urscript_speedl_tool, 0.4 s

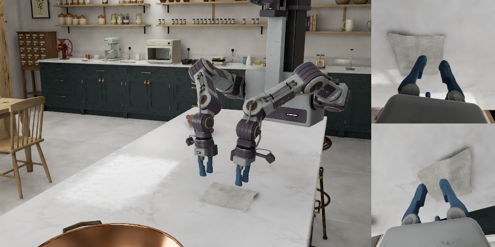R 72 509 1347, 7 100 -6, 60 0 80, 26. L 188 508 1256, -6 100 5, -61 0 -79, 26. Base. Camera 1524, 0 24 97, 100 0 0

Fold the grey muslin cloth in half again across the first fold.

speedl(in_tool([0.000, 0.000, 0.000, 0.00, 0.00, 0.00]), a=5) # right
rq_move(163) # right
speedl(in_tool([0.000, 0.000, 0.000, 0.00, 0.00, 0.00]), a=5) # left
rq_move(164) # left
set_base([0.007, 0.204, -0.464])
